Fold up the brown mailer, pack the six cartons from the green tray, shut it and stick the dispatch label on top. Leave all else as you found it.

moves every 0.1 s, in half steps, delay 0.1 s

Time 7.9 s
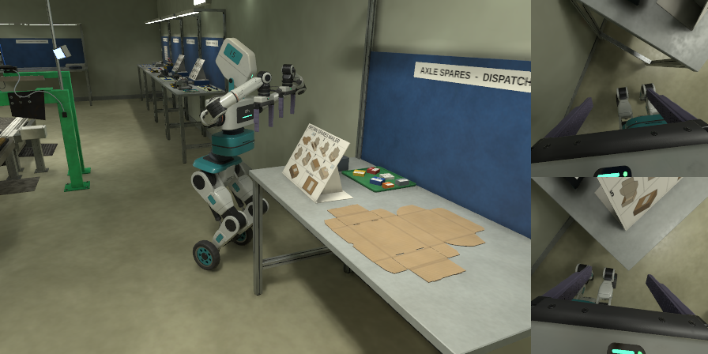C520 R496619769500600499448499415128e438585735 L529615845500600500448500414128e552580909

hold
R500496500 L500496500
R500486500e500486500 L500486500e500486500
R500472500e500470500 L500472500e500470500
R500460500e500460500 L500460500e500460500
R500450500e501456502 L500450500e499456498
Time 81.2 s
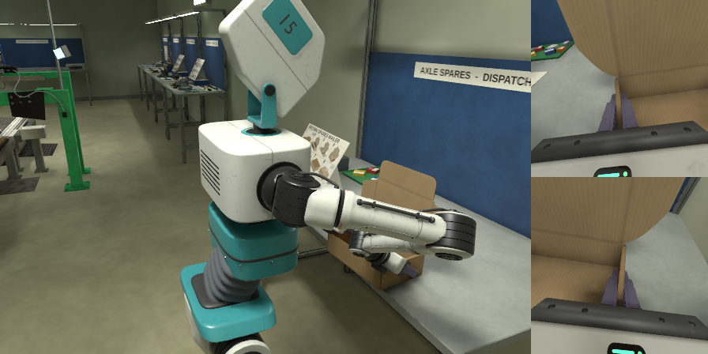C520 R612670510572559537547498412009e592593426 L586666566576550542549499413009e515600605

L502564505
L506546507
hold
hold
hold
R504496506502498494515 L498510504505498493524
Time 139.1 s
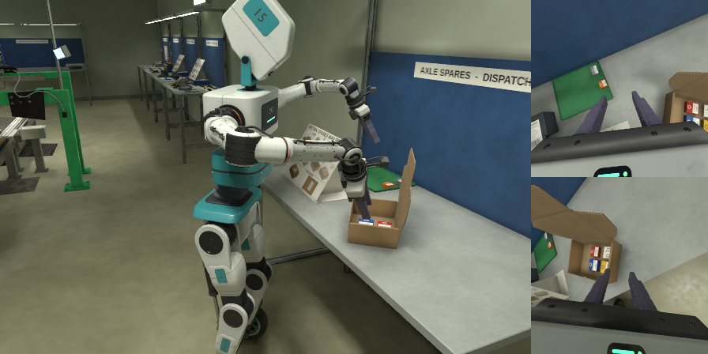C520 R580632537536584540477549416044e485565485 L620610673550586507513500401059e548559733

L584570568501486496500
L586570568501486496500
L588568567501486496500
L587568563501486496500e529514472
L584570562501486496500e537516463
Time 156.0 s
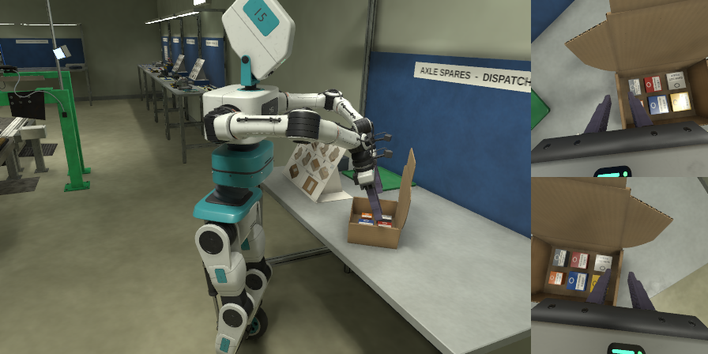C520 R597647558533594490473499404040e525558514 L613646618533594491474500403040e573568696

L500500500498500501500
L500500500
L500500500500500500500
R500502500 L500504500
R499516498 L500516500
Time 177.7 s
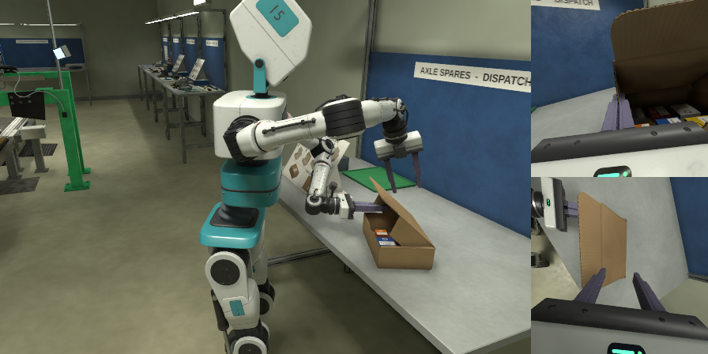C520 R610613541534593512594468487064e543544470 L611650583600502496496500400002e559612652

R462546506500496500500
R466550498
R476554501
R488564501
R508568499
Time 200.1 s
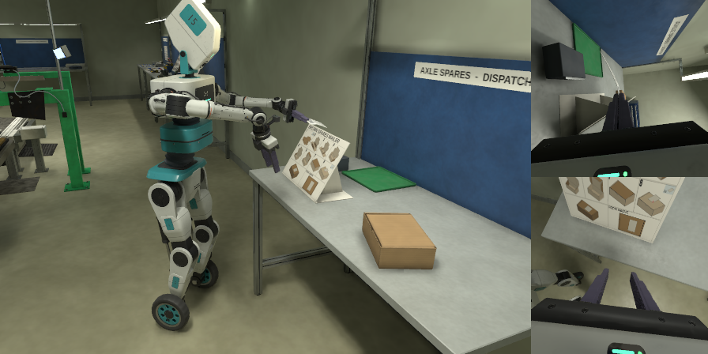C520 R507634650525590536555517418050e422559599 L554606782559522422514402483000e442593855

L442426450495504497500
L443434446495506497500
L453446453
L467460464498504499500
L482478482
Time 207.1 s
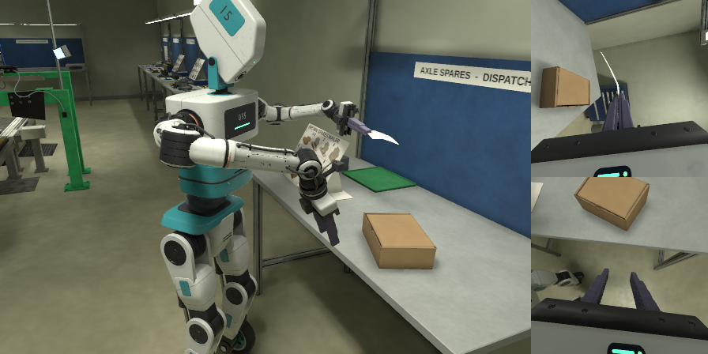C520 R549634500530590531542517411050e456559464 L596585611543518411508402484000e509589717

L499498498 B524501539
R499500498 B519501531
L497500499 B514500524
R497498499 L497500499 B509500516
R497498497 L499500496 B505500508
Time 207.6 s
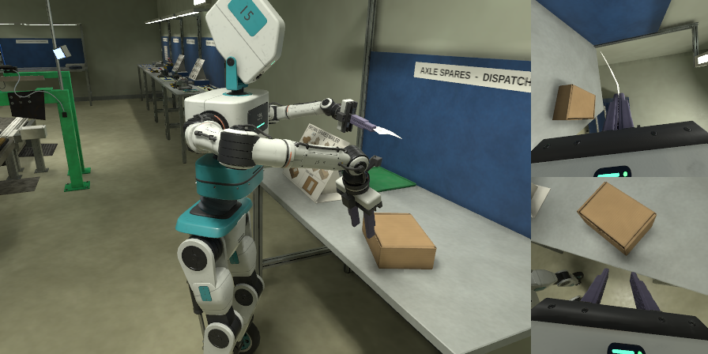C520 R572634511526590535554517417050e486559462 L604585627555518418511402486000e503589720

R498500499
hold
hold
hold
L500502492
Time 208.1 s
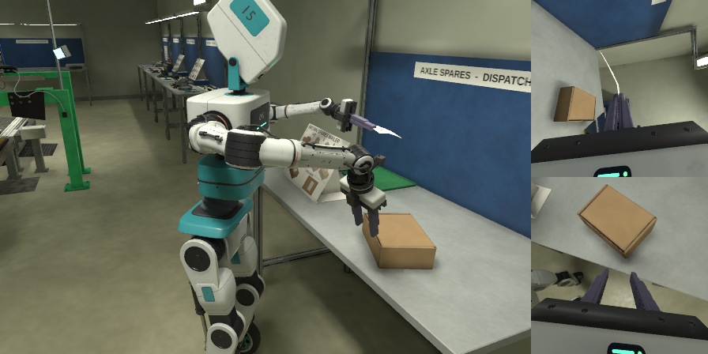C520 R574634511525590535555517418050e488559461 L604585628556518419511402486000e503589720

L495506449500506500500
L492512412498510499500
L495510428498508499500
L497506463e525464499
L496504478500504500500e518470499
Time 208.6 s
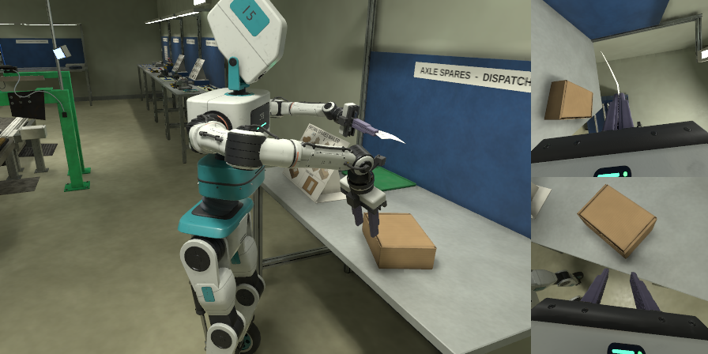C520 R574635511525590535555517418050e488559461 L603587615552517416510401486000e511581720

L496506478500504500500
L500504479
L499504482e513488496
Re500504500 L498504480500502500500e513504494
L497502478500504500500e515512493
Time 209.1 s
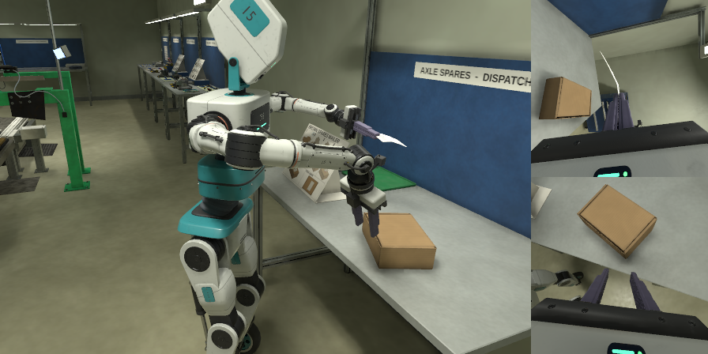C520 R574634511525590535555517418050e488559461 L602588609550516415509401486000e515575719

L497504478e513516494
L499508477498502501500e516520491
L497516457498506501500e530540481
L498530430498510499500
L495544416498510499500
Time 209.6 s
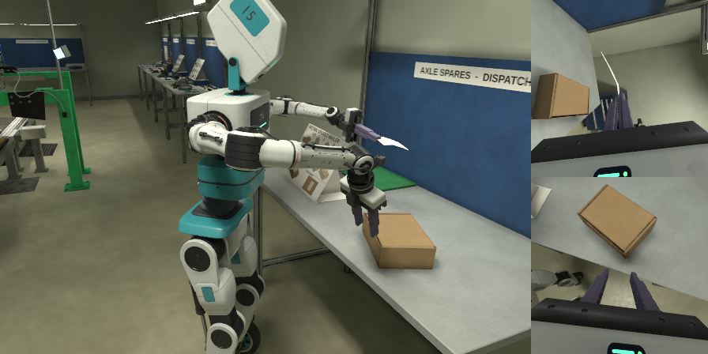C520 R574634512525590535555517418050e488560461 L602590601547516413509401487000e521581716

L494562416499512498500
R508500506502502501460 L493574423499514498500
R525500522507510502460 L496582426498514501500
R547502538512516505460e540498523 L501584427498512501500
R566506551516522506500 L501586427498512499500
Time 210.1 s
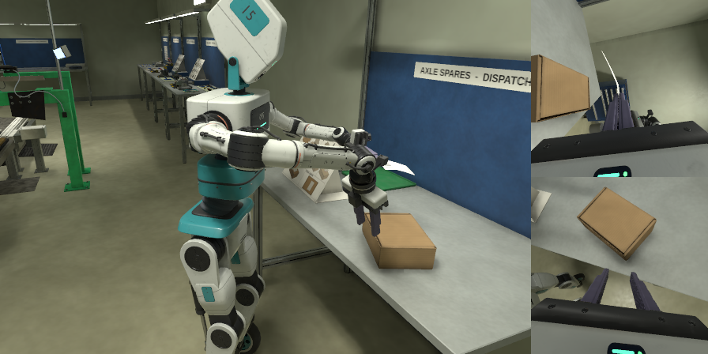C520 R576634513525590536553518417050e491560462 L601605581537513408506401488000e531604701

R581504559518528505460 L501588429498512499500
R581504561519528507479 L503588432498512501500
R579504562519528507500 L502584443500512500500
R577504562521528506500e555516552 L502576464
R577504560520528504500 L501570483500500500500
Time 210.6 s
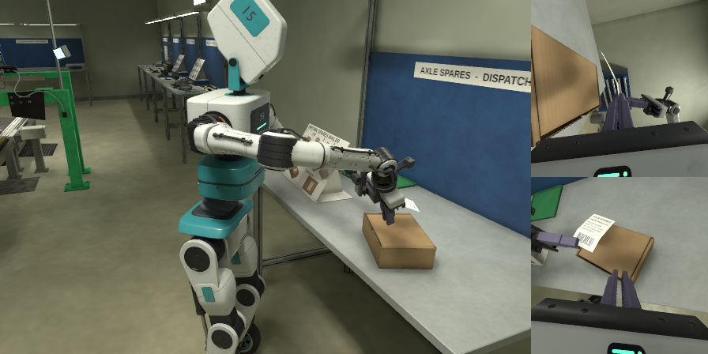C520 R597636530529584545529537412000e508564475 L601631559524511404504401490000e532625678

R578502558518530505500 L501566496
R578506558519530507500 L502558499
R575508555519528507500 L502544499
R560524555516522504500 L500532500
R535552554 L500524500e498502494
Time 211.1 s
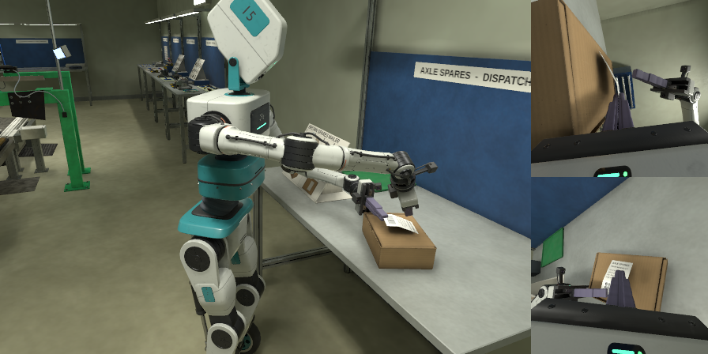C520 R618637546536578551502554416000e522571493 L601648557524510403504401490000e527633669

R515568543 L500516500
R506564519
R501552504
R499538498
R499524498e500508506 L500500500500500500514
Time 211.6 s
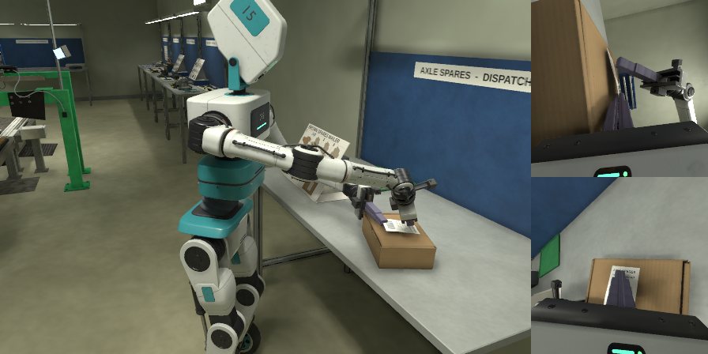C520 R623651555538576552498557418000e526582504 L601651557524511404504401490000e526633668

R500514500 L500498500500500500510
L500494500
L499492502
L490494507
L472498512
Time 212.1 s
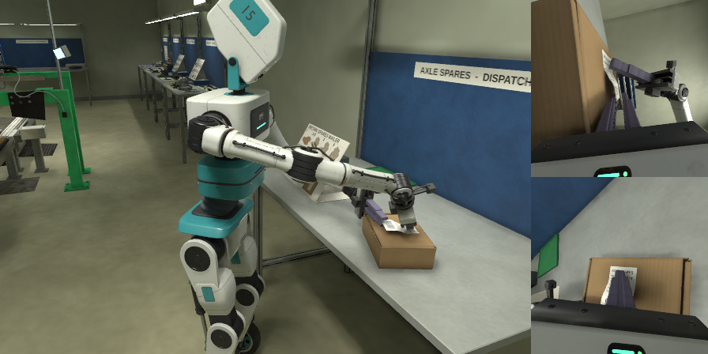C520 R623654555539576552499557418000e526583504 L601650557524511404504401490014e527633668

R494502500 L459492517502500501500
R483486499 L453482518509500502500
R466480500 L457472515516502504500
R456488499 L466464510525502505500
R456508501 L476460509529502506530
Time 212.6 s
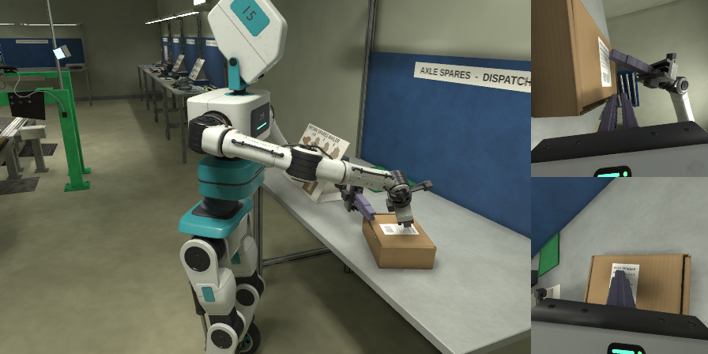C520 R621652555539576552498557418000e524579498 L592647561524516404505401485010e525628681

R477524501 L479460515528500508500
R494528500 L482460516526500509500e537438524
R500518500 L487466512523500508500e519470507
R498514501 L492474509519500507500
R487498500 L497486505511500503500
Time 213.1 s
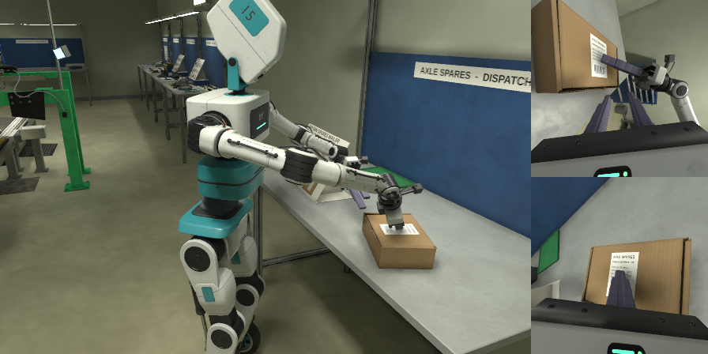C520 R614655555540576552499557418000e521580493 L585635565522543412511410459040e538607692

R473480500e493466477
R458482500
R452494500
R466518500
R491530498
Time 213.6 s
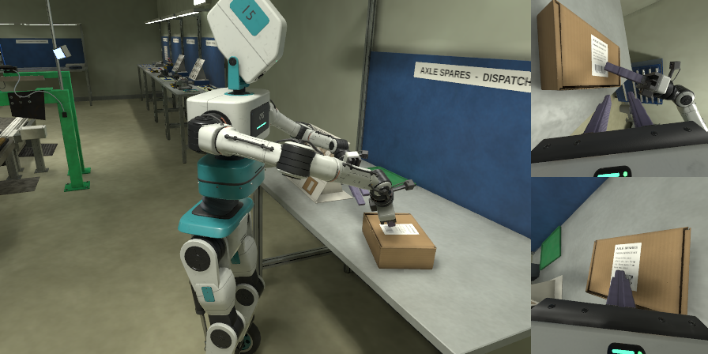C520 R606652555539576552498557418000e518573486 L584633565521547414512412454040e539606692

R500524500
R498510501
R498490499
R496466495499500502540
R493436475e484456475
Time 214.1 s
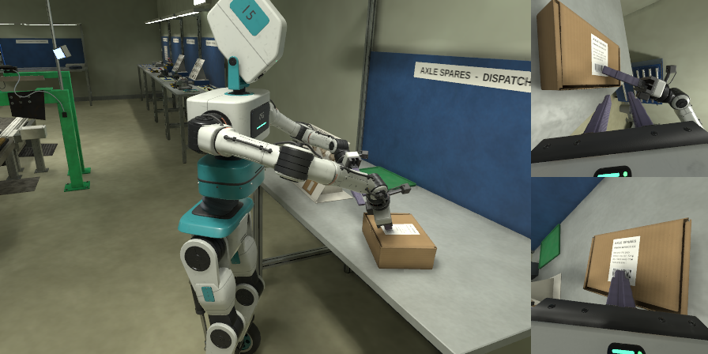C520 R604654554539576552498557418000e517574485 L584634565521547414512412454040e539606692

R487422450e469452461
R484430427e459464454
R484442419
R485456429
R488466447
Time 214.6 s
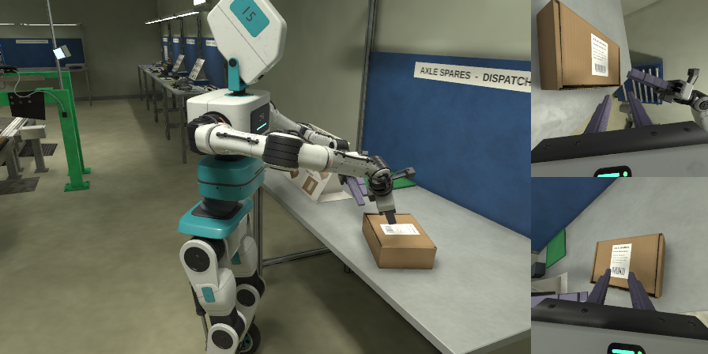C520 R601637540539576551498556418040e509565475 L584634565521547414512412454040e540607692

R491484471
R497494490
hold
hold
hold
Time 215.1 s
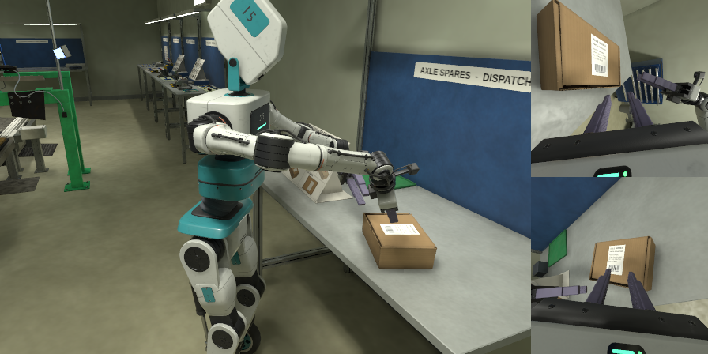C520 R599632532539576552498557418040e504564471 L584633565521547414512412454040e540606692

hold
hold
hold
hold
hold
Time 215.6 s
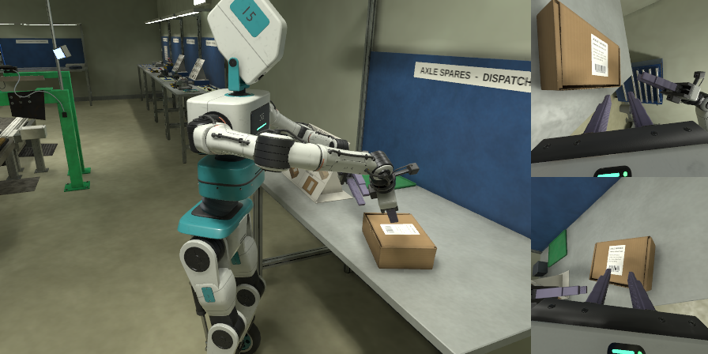C520 R599632532539576552498557418040e504564471 L584634565521547414512412454040e540606692

done
